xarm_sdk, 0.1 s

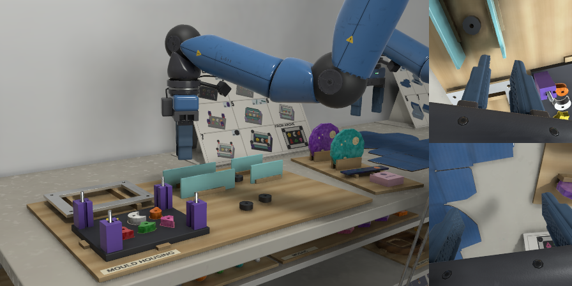R 485 -272 141, 0 0 -100, 0 100 0, 94. L 490 379 109, 0 1 -100, -87 49 0, 26. Base. Camera -318 960 345, 75 -62 -21, -63 -77 1
right.set_servo_cartesian([485.4, -271.6, 141.4, -179.9, 0.0, -180.0])
right.set_gripper_position(850)
left.set_servo_cartesian([490.1, 378.9, 109.1, 179.7, 0.3, -119.2])
left.set_gripper_position(238)
base.move(0.0, 0.0, 0.0)

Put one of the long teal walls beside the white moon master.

right.set_servo_cartesian([485.5, -271.6, 141.3, -180.0, 0.0, -180.0])
left.set_servo_cartesian([524.1, 325.5, 107.8, 180.2, 0.1, -105.7])
base.move(0.0, -0.1, 0.0)
